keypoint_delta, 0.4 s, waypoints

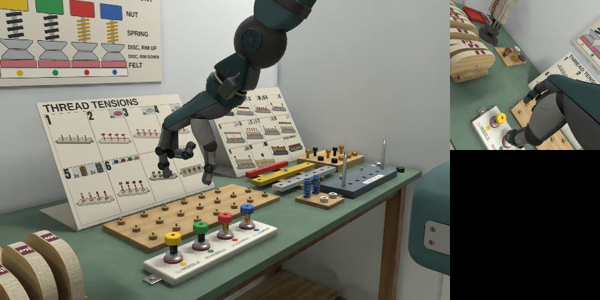R -63 167 629, -3 100 0, -90 -2 43, 40, tips 15 9 124, 15 84 125, 6 44 74. Camera 341, 0 20 98, 100 0 0

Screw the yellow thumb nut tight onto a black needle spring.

R500498498505501501497501504t500500500m500500499
